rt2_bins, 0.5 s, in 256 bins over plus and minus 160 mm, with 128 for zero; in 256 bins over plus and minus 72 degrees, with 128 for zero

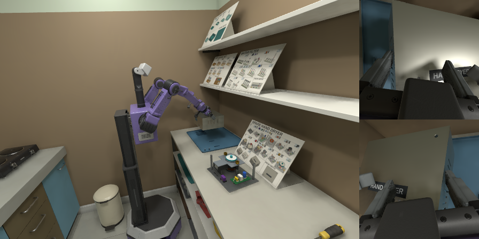R 636 -8 257, 65 43 -63, 29 -90 -32, 94. L 648 162 257, 51 -38 -77, -23 -92 30, 94. Base. Camera 15 -1293 682, 24 92 -30, 96 -28 -8

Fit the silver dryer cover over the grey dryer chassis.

0 128 128 128 128 128 128 0 128 128 128 128 128 128 1 114 128 123
